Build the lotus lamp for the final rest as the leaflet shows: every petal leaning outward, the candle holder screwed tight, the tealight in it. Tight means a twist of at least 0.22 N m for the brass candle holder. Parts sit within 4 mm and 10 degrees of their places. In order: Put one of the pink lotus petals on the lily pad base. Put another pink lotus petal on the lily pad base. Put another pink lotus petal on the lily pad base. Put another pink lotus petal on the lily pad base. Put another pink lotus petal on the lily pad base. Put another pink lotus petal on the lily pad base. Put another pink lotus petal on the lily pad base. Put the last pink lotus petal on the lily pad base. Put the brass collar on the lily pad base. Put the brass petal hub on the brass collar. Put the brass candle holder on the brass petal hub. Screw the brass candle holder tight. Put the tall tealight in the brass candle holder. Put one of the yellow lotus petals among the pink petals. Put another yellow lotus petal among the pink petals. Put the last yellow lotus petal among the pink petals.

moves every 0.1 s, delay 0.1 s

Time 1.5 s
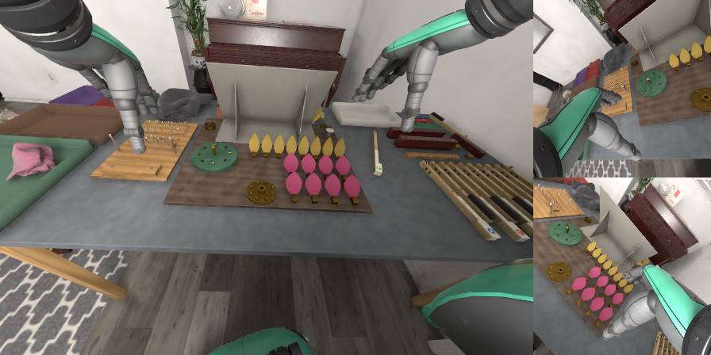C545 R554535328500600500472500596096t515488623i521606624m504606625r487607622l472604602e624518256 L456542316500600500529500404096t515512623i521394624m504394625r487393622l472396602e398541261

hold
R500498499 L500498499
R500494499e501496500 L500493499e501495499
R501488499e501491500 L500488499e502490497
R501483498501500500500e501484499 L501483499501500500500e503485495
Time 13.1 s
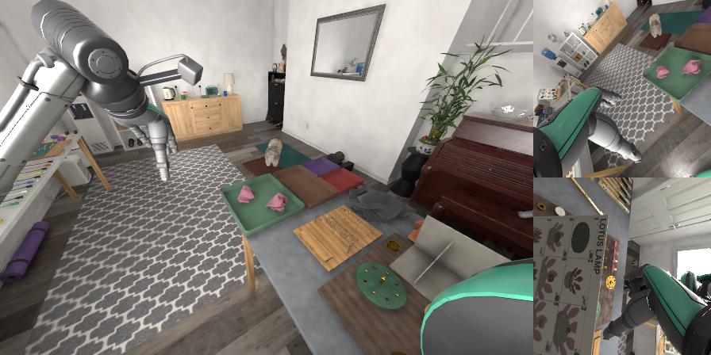C534 R659587315458588522488519403071t515488623i515605624m506544576r490540569l479538565e616523279 L449550337500600500529500404096t515512623i521394624m504394625r487393622l472396602e403556273

hold
Rr500500499 B503500500
B509503500
B518507500
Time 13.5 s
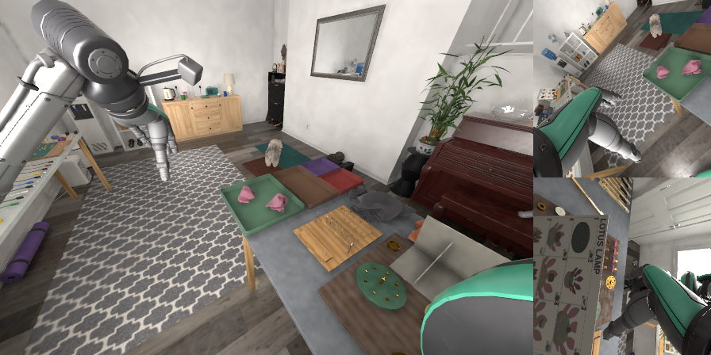C534 R659587315457588523488520403072t515488623i515606624m506544575r490540567l478539560e615523280 L448550337500600500529500404096t515512623i521394624m504394625r487393622l472396602e402556274

B526511500
B532513500
B534515500
B534514500
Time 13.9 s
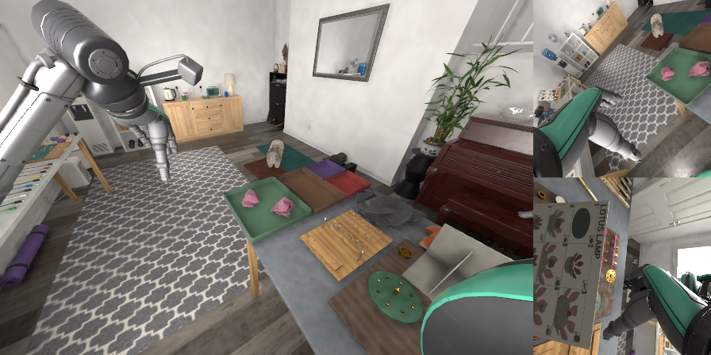C534 R659587315457588522488519403072t515488623i515606624m506544575r490540567l478539560e618523277 L449550337500600500529500404096t515512623i521394624m504394625r487393622l472396602e405556272

B531512500
B525510500
B516507500
B507503499
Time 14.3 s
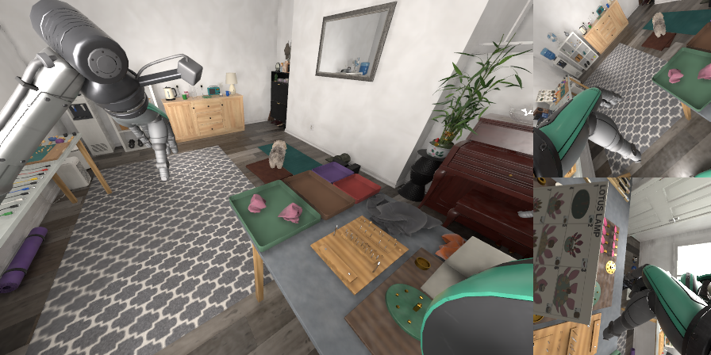C534 R660587314458588522489519402072t515488623i515606624m506544575r490540567l478539560e617523277 L449551337500600500529500404096t515512623i521394624m504394625r487393622l472396602e404555272

B502501495
B500500487
B500500477
B500500467
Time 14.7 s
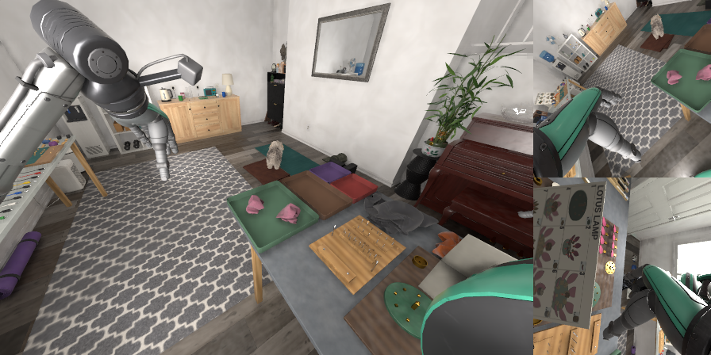C534 R659587315458588522488519403072t515488623i515606624m506544575r490540567l478539560e616523279 L449550337500600500529500404096t515512623i521394624m504394625r487393622l472396602e403556274

B500500459
B500500451
B500500443
B499500435
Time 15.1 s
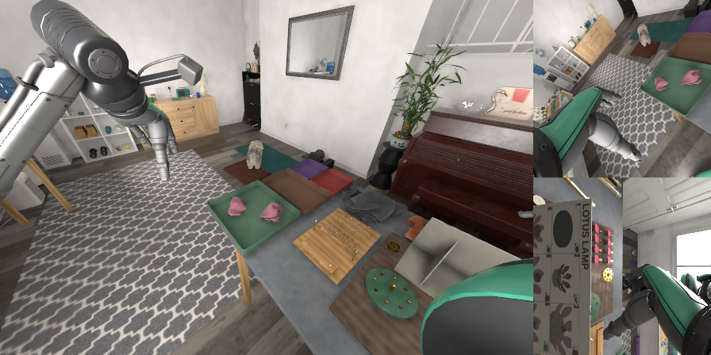C534 R660587314458588522488519403072t515488623i515606624m506544575r490540567l478539560e616523278 L449551337500600500529500404096t515512623i521394624m504394625r487393622l472396602e404556273

B499500430
B500500426
R499499500 B500500422
B500500420
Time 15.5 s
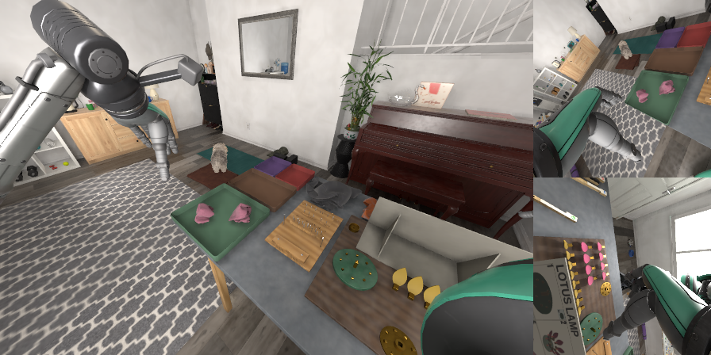C534 R659587315457588522488519403072t515488623i515606624m506544575r490540567l478539560e614523282 L448550337500600500529500404096t515512623i521394624m504394625r487393622l472396602e402556271

B500500419
B500500420
B500500421
B500500424
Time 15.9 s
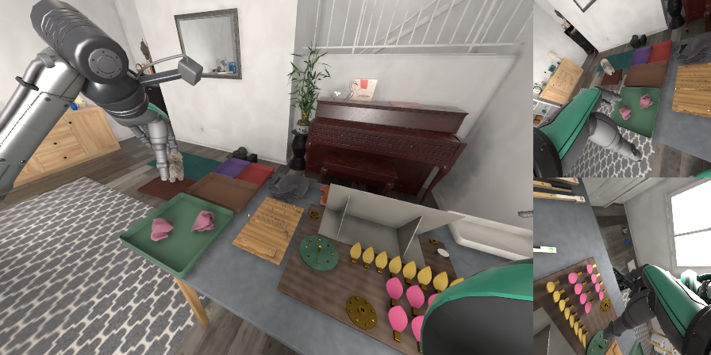C534 R659587315457588522488519403072t515488623i515606624m506544575r490540567l478539560e615522282 L449550337500600500529500404096t515512623i521394624m504394625r487393622l472396602e402555270

B500500428
B500500433
B500500438
B500500445
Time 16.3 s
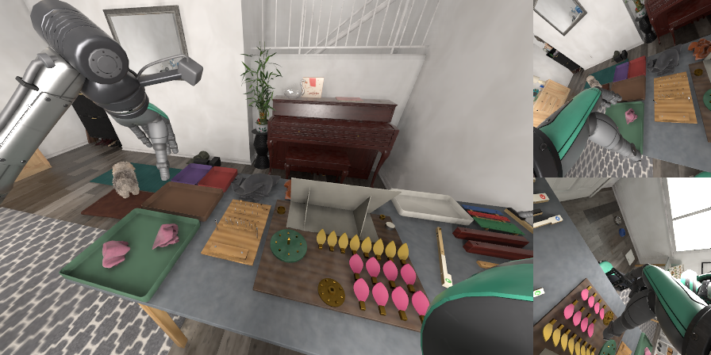C534 R659587315457588522488519403072t515488623i515606624m506544575r490540567l478539560e615522281 L449550337500600500529500404096t515512623i521394624m504394625r487393622l472396602e402555271

B500500454
B500500462
B500500471
B500500481
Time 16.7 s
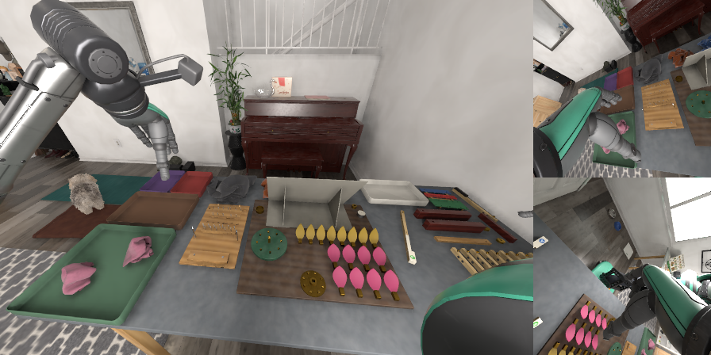C534 R659587315457588523488519403072t515488623i515606624m506544575r490540567l478539560e616522279 L448550337500600500529500404096t515512623i521394624m504394625r487393622l472396602e403555273

B500500491
hold
hold
hold
R500502500e503506496 L500503500
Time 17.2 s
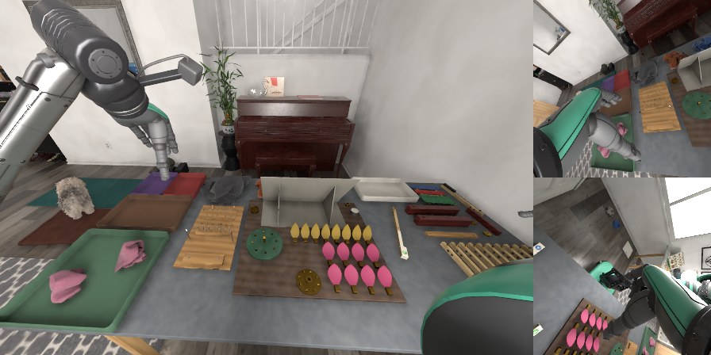C534 R659587315457588522488519403072t515488623i515606624m506544575r490540567l478539560e616522279 L449550337500600500529500404096t515512623i521394624m504394625r487393622l472396602e403556273

R500509500e507516490 L500509500e500510501
R500518499e508527489 L500517500e500517501
R500523500e507532491 L500523500e498522501
R500526501e505534493 L500527500e497524500
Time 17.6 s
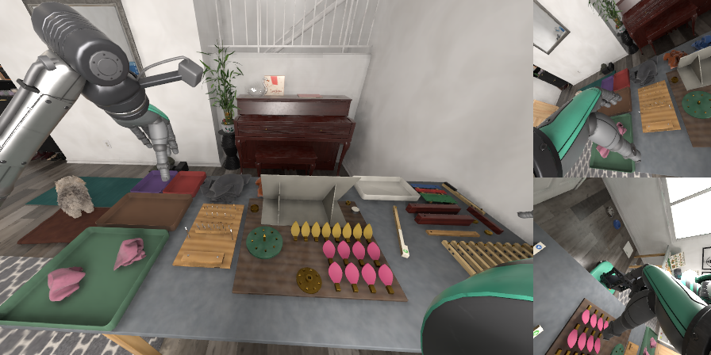C534 R659587314457588522488519403072t515488623i515606624m506544575r490540567l478539560e619525275 L449551337500600500529500404096t515512623i521394624m504394625r487393622l472396602e403556273

R500523501e503529496 L499524501e497521501
R499522500e501524498 L499521500e497520502
R499520499e500521499 L500520500e498519503
R500520499e500522500 L500521500e497520503
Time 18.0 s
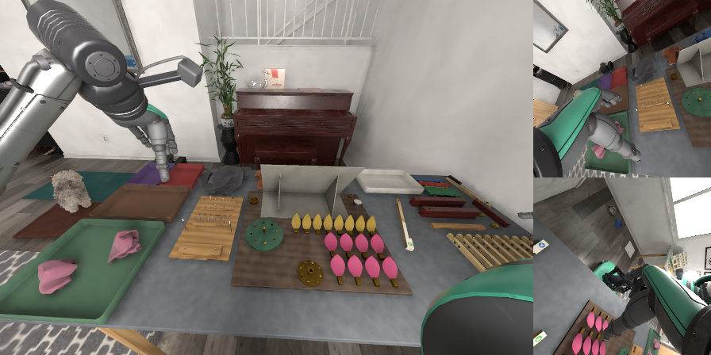C535 R660588313457588522488519403072t515488623i515606624m506544575r490540567l478539560e621528271 L449552335500600500529500404096t515512623i521394624m504394625r487393622l472396602e402556271

R500520500e500522501 L500521499e497519503
R500518500e499520500 L500517499e497517504
R500510500e499514500 L500509499e498511504
R500503499
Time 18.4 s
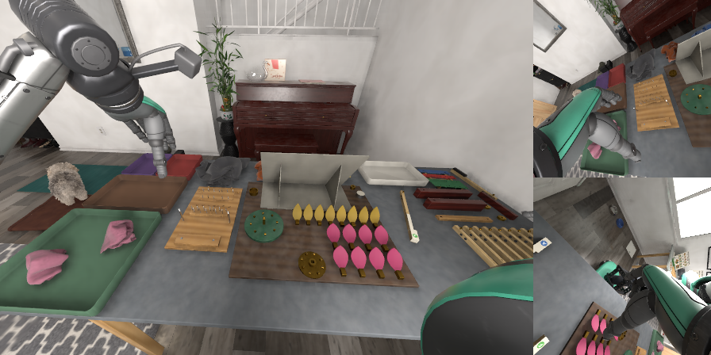C537 R661586309458588522488519403072t515488623i515606624m506544575r490540567l478539560e621526268 L450550332500600500529500404096t515512623i521394624m504394625r487393622l472396602e402553270

hold
hold
hold
hold
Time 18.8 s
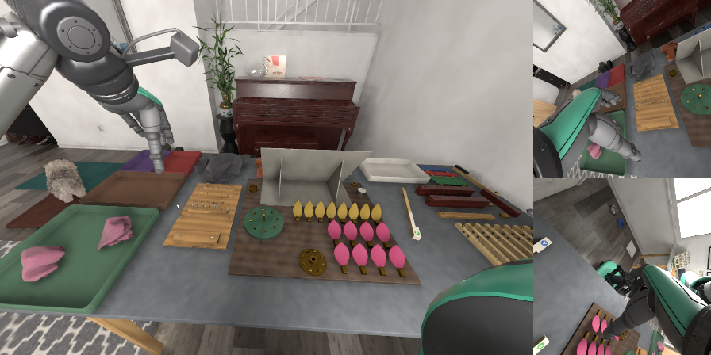C537 R661585309457588523488519403072t515488623i515606624m506544575r490540567l478539560e621525268 L450548332500600500529500404096t515512623i521394624m504394625r487393622l472396602e402552270

R496503502500497499500t500504501i500496501 L499507502501501500500t500496501i500504501m500504500r500505500l500503502e494500495
R492506503500493499500t500510502i500491502 L499514504502503500500t500490501i500510501m500510500r500510500l500507504e487499489
R487508503500488498500t500511501i500489501 L498521504503505500500t500489501i500512501m500512500r500512500l500509504e482499484
R483510503500485497500t500513500i500487500 L497526504504506500500t500487500i500512500m500512500r500512500l501509504e482505481
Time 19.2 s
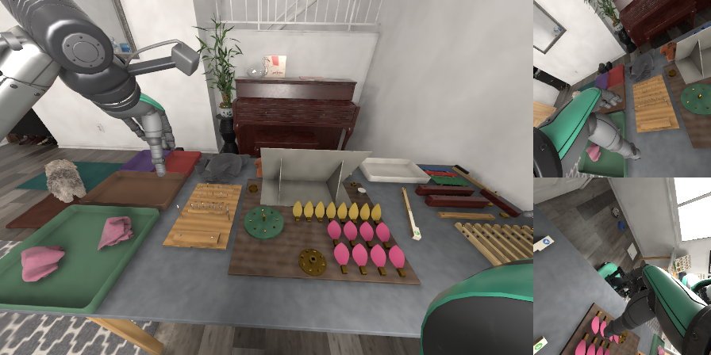C537 R659587310457588519496519402061t515495625i515599625m506544575r490540567l478539560e621523266 L450552333500600502526502404088t515505624i521402626m504401625r488401622l472401605e397551266

R481510503500484497500t500510500i500489500 L497530504505507499500t500488500i500511500m500512500r500512500l501508503e486514481
R481509503500483497500t500511500i500488500 L498531504505507499500t500488500i500511500m500512500r500512500l500509502e488518481
R481511504500483497500t500512500i500488500 L498532504505507500500t500487500i500511500m500512500r500512500l500512501
R482511505500484496500t500511500i500488500 L498531505505507500500t500488500i500511500m500512500r500512500l500513500
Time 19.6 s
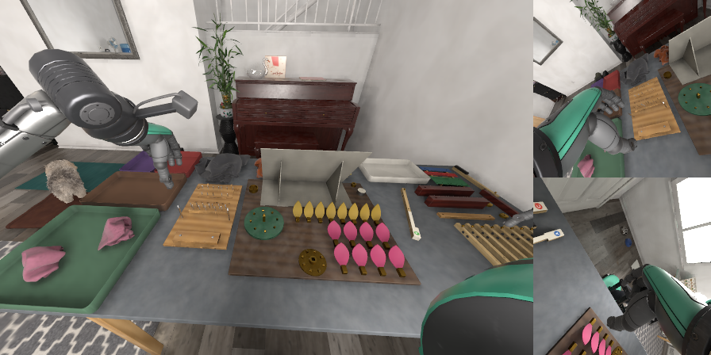C537 R652591311458590510518519403042t515507625i515585626m506544575r490540567l478539560e620518265 L449564335501600508518508402062t515492624i521415626m504414625r488415622l473411609e393556260

R482512505500484496500t500510500i500495500 L499532506504506499500t500490500i500512500m500512500r500512500l500512500e495522484
R482512504500484497500t500508500i500495500 L498532506504506499500t500491500i500513500m500512500r500512500l500512500e496521484
R482512503499484497500t500501499i500495499l500500499 L497530506505507500500t500491500i500512500m500512500r500512500l500512500
R482512503500483497500t501512497i502482496m500500497r500501498l501500498 L496529506505507500500t500490500i500506500m500505500r500505500l500505500
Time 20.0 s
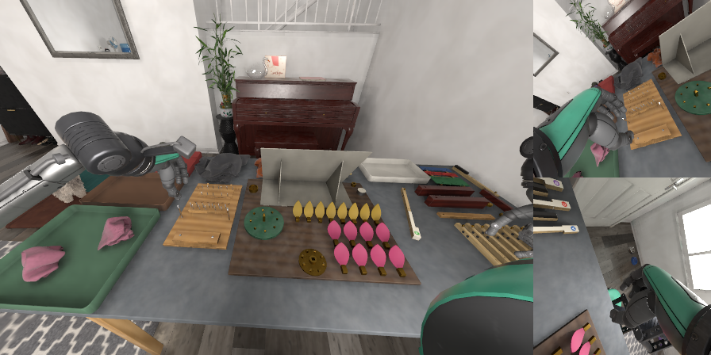C537 R644596312461592499542517411024t515520625i515574625m506544574r490540567l478539560e619515263 L449577338502599514508514401033t515478625i521430626m504430625r488430622l472427609e390565253

R481513503500483497500t500500499i499500500m500499500r500501500l501500500 L498529505505507500500t500496500i500504500m500504500r500504500l500504500
R480513504500484497500t500511499i500493499m500500499r500500499l500500499 L499530504505506500500t500496500m500502500
R481513504500484497500t499496502i498508502m500500501r500500501l500500501 L498530505505506500500t500496499i500504499m500503500
R481512504500484497500i499505501m500500501 L496530506505507499500t500498500i500501500m500501500
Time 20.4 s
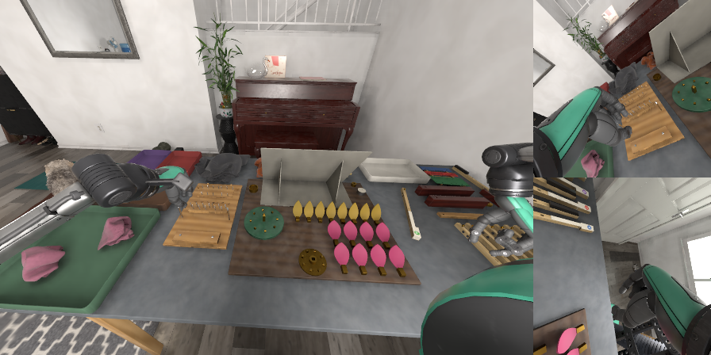C537 R635602314468594489566514426011t515528623i516565624m506543573r490540566l479539559e618513264 L448592341504597522496522403017t515470625i521438626m504437626r488437622l472435609e388571245

R481511503500484497500 L497530506505507499500
R480510503500484497500t500498500i500502500 L498530505505506500500
R480511503500484497500 L498530505505506500500i500499500
R480512504500484497500 L498530504505507500500
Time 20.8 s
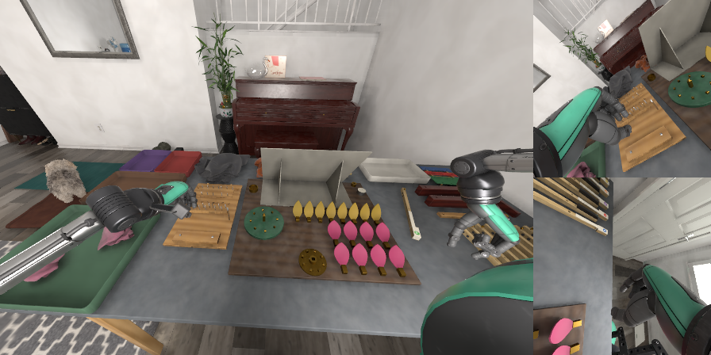C537 R627607315476595482583510445019t515523625i515571625m506543574r490540566l479539560e618514266 L447605344507596528487529405015t515468625i521439626m504438626r488438622l472435609e388576239

R480512503500483497500 L498531504505507500500
R480512503500483496500 L498532505505507499500
R481512503500484497500 L497531506505507499500e502505496
R482512503500484497500 L496530506505506500500e502504498
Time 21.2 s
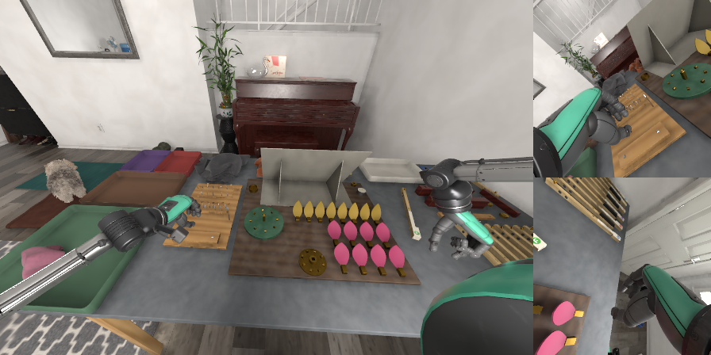C537 R619613316487596476594505467019t515522625i515571625m506543574r490540566l479539560e618516268 L446618346511593534477536410015t515469625i521438626m504438626r488438622l472435609e388579236

R482511502500484497500 L496529505504506500500
R483509502500486497500 L497527503504506500500
R488507501500490498500 L498519503503504500500
R492505500500494499500 L500512502502502500500
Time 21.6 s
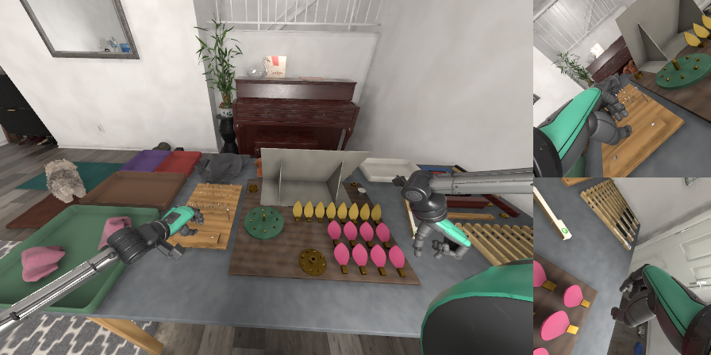C537 R612617317496597474599501487019t515522625i515571625m506543574r490540566l479539560e619519270 L445629348514591538469541414015t515469625i521438626m504438626r488438622l472435609e389580236

R496503500 L501505501
R499501501500499500500
hold
hold
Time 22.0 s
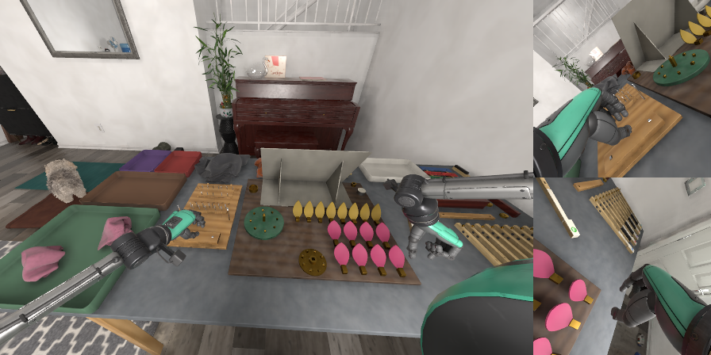C537 R610618317498597474600500493019t515522625i515571625m506543574r490540566l479539560e619521271 L445632349514591540468542415015t515469625i521438626m504438626r488438622l472435609e390581236

R501506500
R501515500
R501524501500499500500 L500500500
R500529502
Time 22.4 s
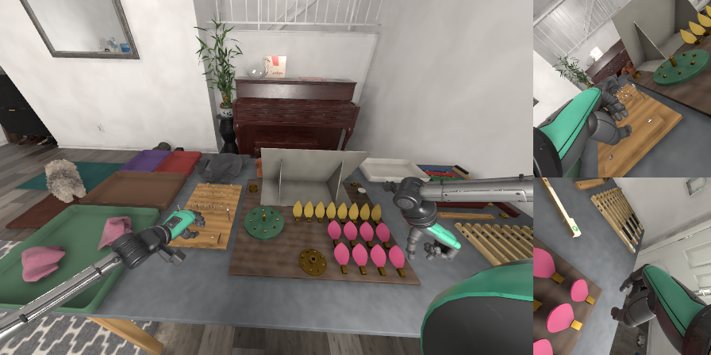C537 R611621318498596474600500493019t515522625i515571625m506543574r490540566l479539560e620524272 L445632349514591540468542415015t515469625i521438626m504438626r488438622l472435609e390581237

R501532503
R501533503501499500500
R501532502
R501530501
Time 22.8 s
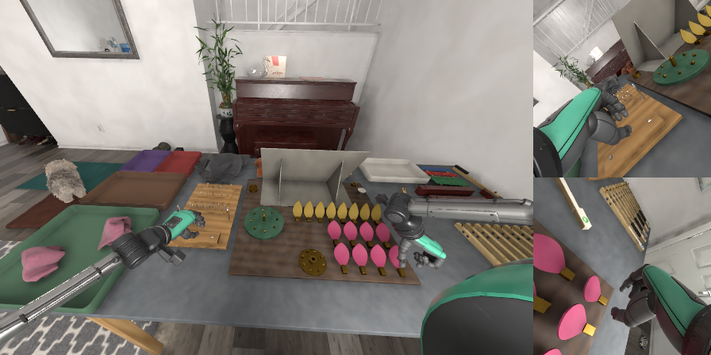C537 R611635319498596474600500494019t515522625i515571625m506543574r490540566l479539560e621538273 L445632349514591540468542415015t515469625i521438626m504438626r488438622l472435609e390581236

R500522500
R499513499
R500505499
hold
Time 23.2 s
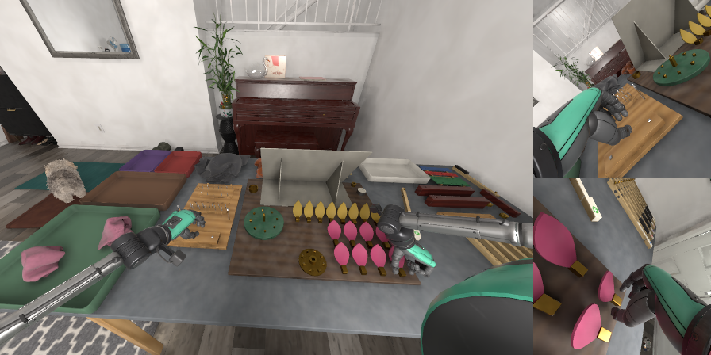C537 R611645319498597474600500495019t515522625i515571625m506543574r490540566l479539560e621548273 L445632349514591540468542415015t515469625i521438626m504438626r488438622l472435609e390581236

hold
hold
R498500500
R497500500
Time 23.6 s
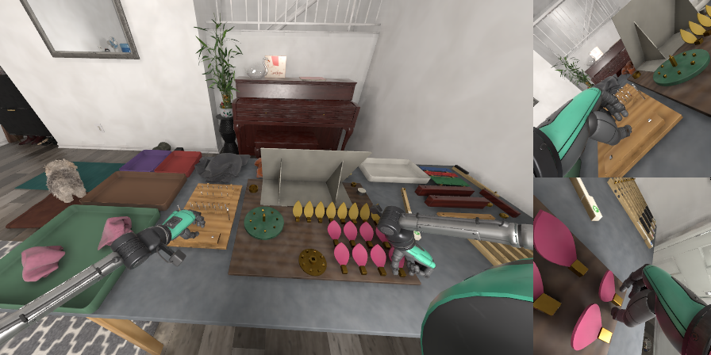C537 R611645319498597474600500495019t515522625i515571625m506543574r490540566l479539560e621548273 L445632349514591540468542415015t515469625i521438626m504438626r488438622l472435609e390581236

hold
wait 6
Rt500506500i500495500
hold
Rt500506500i500495500
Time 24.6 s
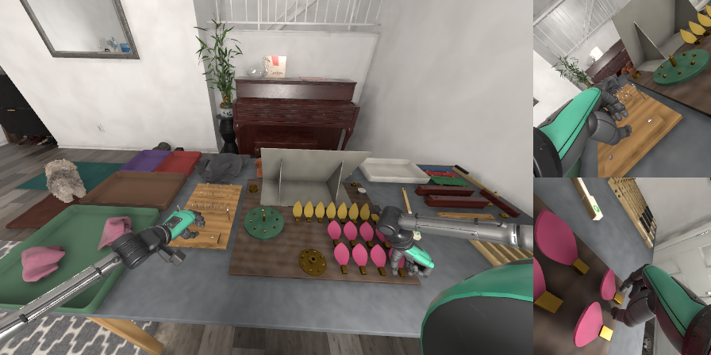C537 R610645319498597474600500495018t515524625i515570625m506543574r490540566l479539560e621549273 L445632349514591540468542415015t515469625i521438626m504438626r488438622l472435609e390581236

Rt500505500i500495500
Rt500504500i500495500
Rt500504500i500495500
Rt500505500i500495500
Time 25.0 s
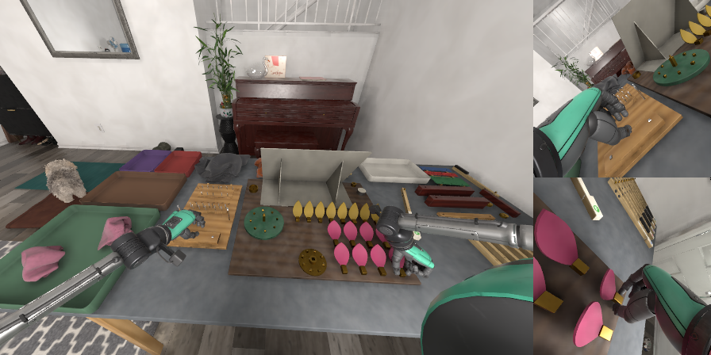C537 R610645319498597474600500495006t515531625i515563625m506543574r490540566l479539560e621549273 L445632349514591540468542415015t515469625i521438626m504438626r488438622l472435609e390581236

Rt500505500i501495500
Rt500501500i500498500
Rt501514495i502486495m500500498r500500498l500500498
Rt503527488i505474488m500500497r500500497
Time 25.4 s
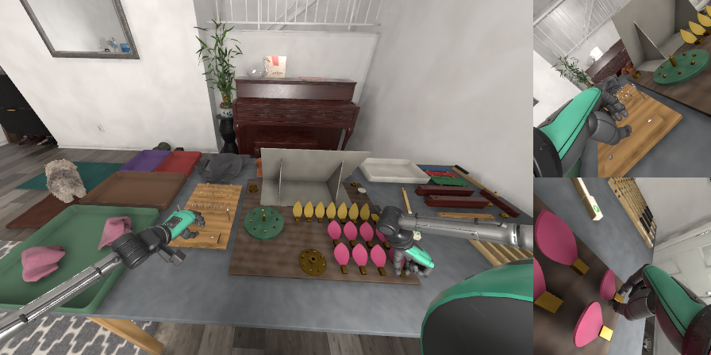C537 R610645319498597474600500495003t515533625i516561626m506543574r490540566l479539560e621549273 L445632349514591540468542415015t515469625i521438626m504438626r488438622l472435609e390581237

Rt504535482i507466481m500500497r500500497l501500497
Rm500500497r500500497l501501497
Ri507466481m500500497r500500497
Rt505534483m500500497r500500497l501500498
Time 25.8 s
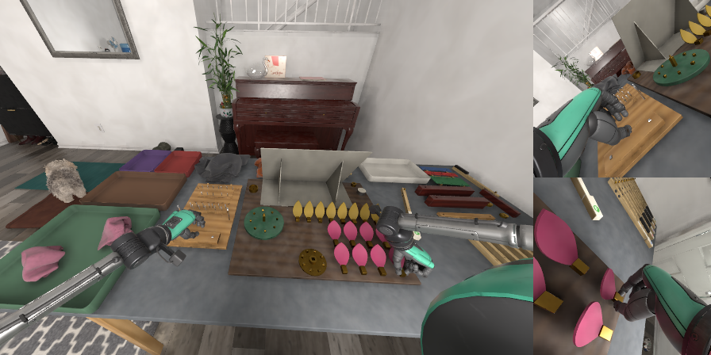C537 R610645319498597474600500495000t515536624i516559625m507544570r490540562l479540556e621549273 L445632349514591540468542415015t515469625i521438626m504438626r488438622l472435609e390581236

Rm500500497r500500497l500500498
hold
R500494499m500500497r500501497l500500498
R500486499
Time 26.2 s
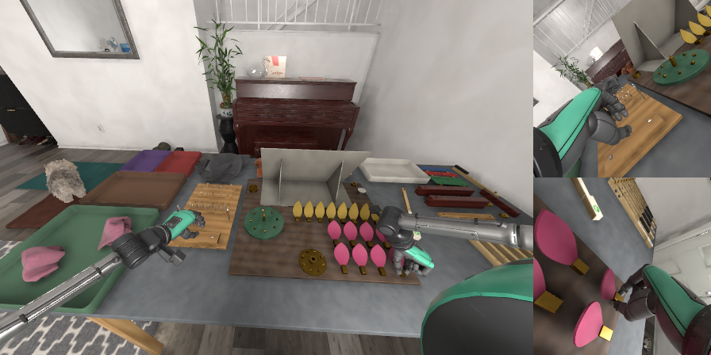C537 R610644319498597474600500495001t515536624i516559625m507544567r490540559l479540554e621548273 L445632349514591540468542415015t515469625i521438626m504438626r488438622l472435609e390581236

R499479499m500500497l500501498
R499475499
R500475499m500501498r499501499
R500476499
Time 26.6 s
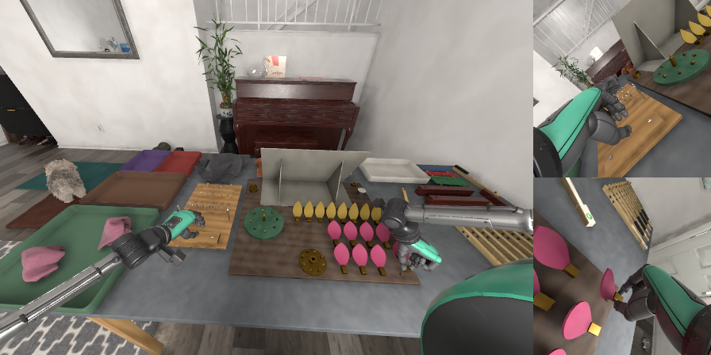C537 R610636318499597475600500495001t515536624i516559625m507544564r490541557l478541552e621540273 L445632349514591540468542415015t515469625i521438626m504438626r488438622l472435609e390581237

R500481500499500500500r500501499l500501499
hold
hold
R500500500
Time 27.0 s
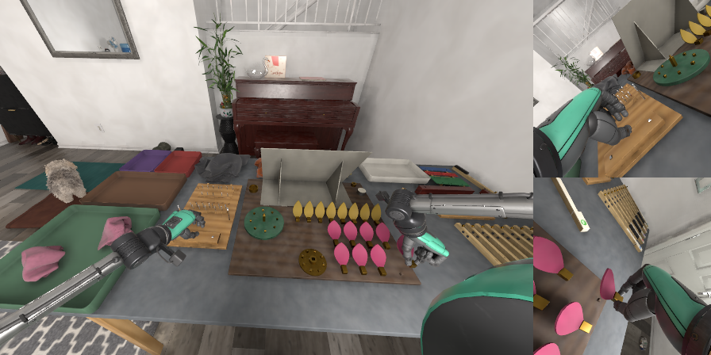C537 R610630318499597474600500495001t515536624i516559625m507545563r490542556l478542551e621532273 L445632349514591540468542415015t515469625i521438626m504438626r488438622l472435609e390581237

hold
R496497501500499500500
R488493504500497500500
R478489508500495499500
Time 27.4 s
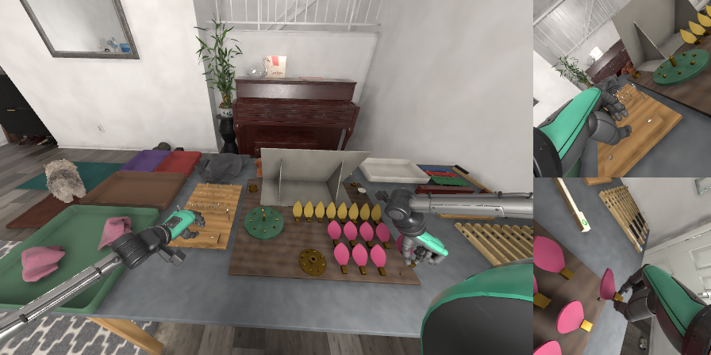C537 R609629319499597474600500496001t515536624i516559625m507545563r490542556l478542551e621532273 L445632349514591540468542415015t515469625i521438626m504438626r488438622l472435609e390581237

R468485510501492499500
R462482512501491500500
R462480515500491500500
R467485514500492500500e492549506
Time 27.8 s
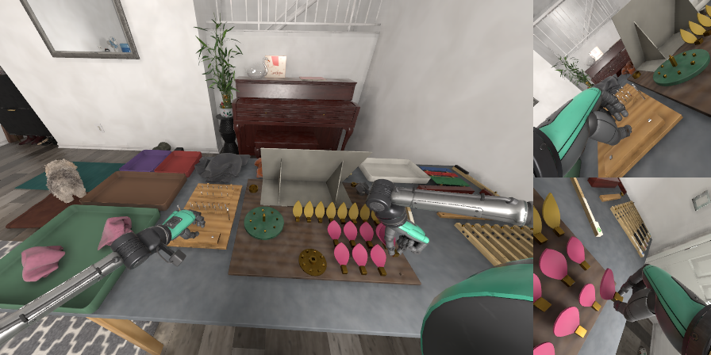C537 R593621325503597475600499509001t515536624i516559625m507545563r490542556l478542551e621549274 L445632349514591540468542415015t515469625i521438626m504438626r488438622l472435609e390581237

R474493511500494500500e491526512
R479498509500496500500e491506516
R481499509500497500500e491498517
R481499509501496500500e491496518
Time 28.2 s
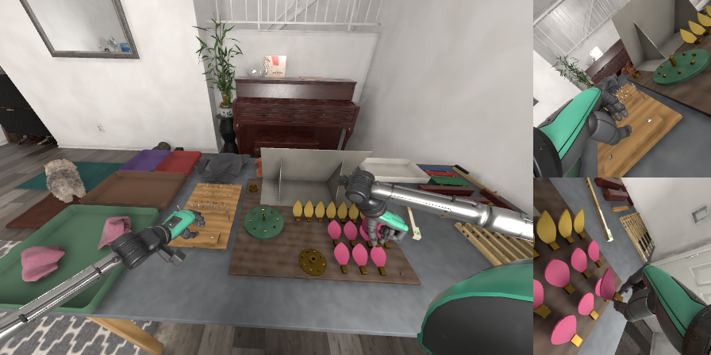C537 R583619329505597475599499516001t515536624i516559625m507545563r490542556l478542551e617555280 L445633349514591540468542415015t515469625i521438626m504438626r488438622l472435609e390581236

R476501511501495500500e488498522
R471501515500494500500e483500526
R465498519501493500500e478499529
R460499520501492500500e474499531
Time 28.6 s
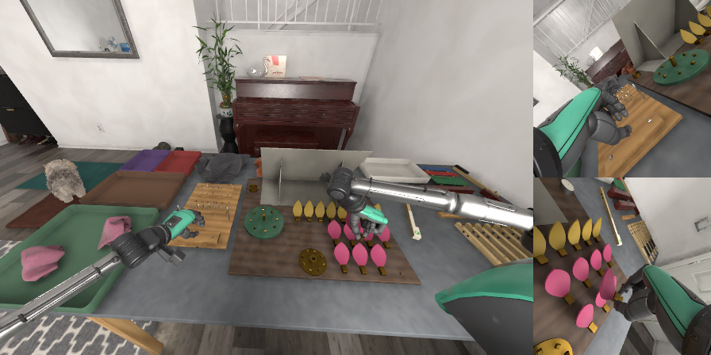C537 R573619334507597476597499524001t515536624i516559625m507545563r490542556l478542551e612555288 L445632349514591540468542415015t515469625i521438626m504438626r488438622l472435609e390581236

R458499520501491500500e471499531
R458499519500491500500e469500528
R459501518500492500500e468498526
R459502518501492500500e466492526
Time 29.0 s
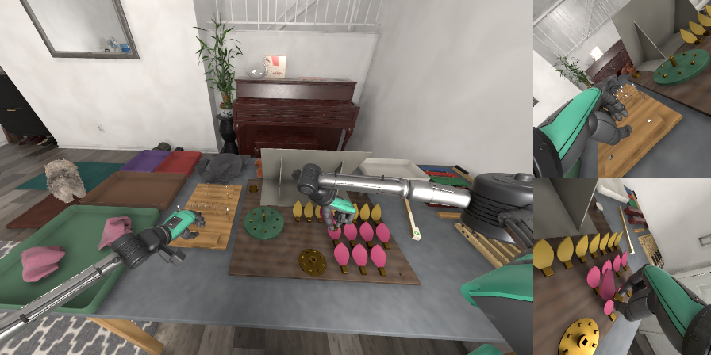C537 R553620344511597477593498537001t515536624i516559625m507545563r490542556l478542551e596555304 L445633349514591540468542415015t515469625i521438626m504438626r488438622l472435609e390582237

R459503518501492500500e464487525
R460502518501492501500e463485522
R460501519501491501500e463491518
R460501519501491500500e462498514
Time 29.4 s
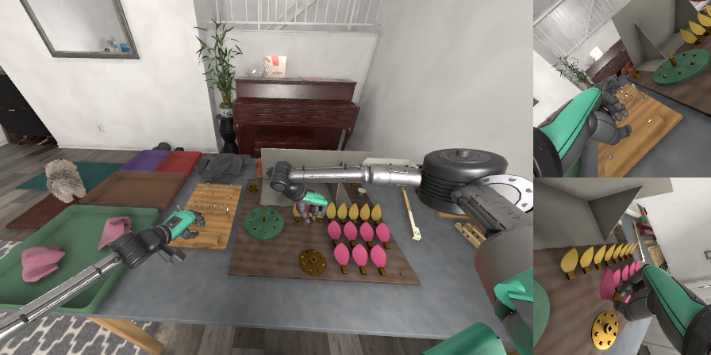C537 R538621352513597480588498547001t515536624i516559625m507545563r490542556l478542551e584550312 L445633349514591540468542415015t515469625i521438626m504438626r488438622l472435609e390581236

R460501520501492500500
R459501521501492500500
R459503520501491500500
R458503519501491500500
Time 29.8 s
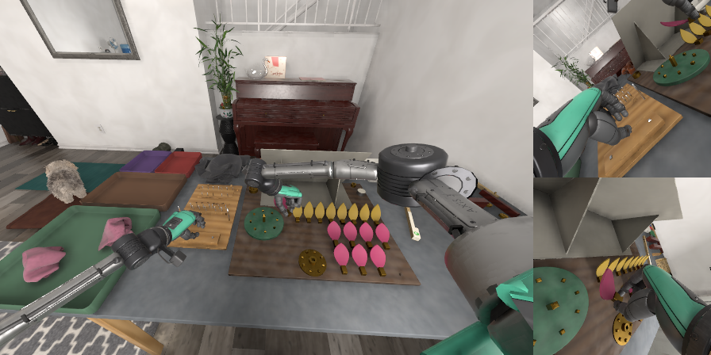C537 R518622362517597482581497559001t515536624i516559625m507545563r490542556l478542551e562551318 L445633349514591540468542415015t515469625i521438626m504438626r488438622l472435609e390582237

R458504518501492500500
R458504519501492501500t506534483r499501499
R461508519501492501500
R465516518501492500500
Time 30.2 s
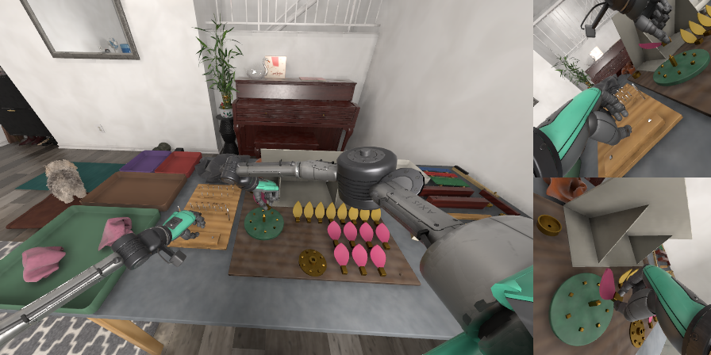C537 R502623370519597484574497567001t515536624i516559625m507545563r490543556l478542551e548553318 L445633349514591540468542415015t515469625i521438626m504438626r488438622l472435609e390582237

R471523516501493500500
R476526514501493500500
R483524510501495500500
R492519505
